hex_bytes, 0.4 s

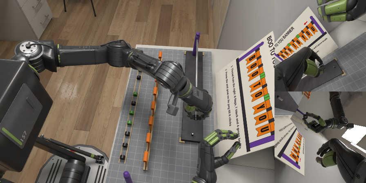R 220 606 256, 91 -12 40, -42 -27 87, 6, tips 15 36 124, 21 58 125, 4 58 125, -13 58 122, -28 60 109. L 155 708 394, 0 100 0, -99 0 16, 6, tips 16 -31 124, 16 -60 126, 6 -45 63, -10 -43 56, -22 -42 51. Base. Camera 844, -6 81 59, 100 7 0

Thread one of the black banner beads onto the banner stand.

800800800800800800EE88008008008008008008008008008008008008008008007547FF804800800800FFF800800800800800800800800800800800800800800800800800800
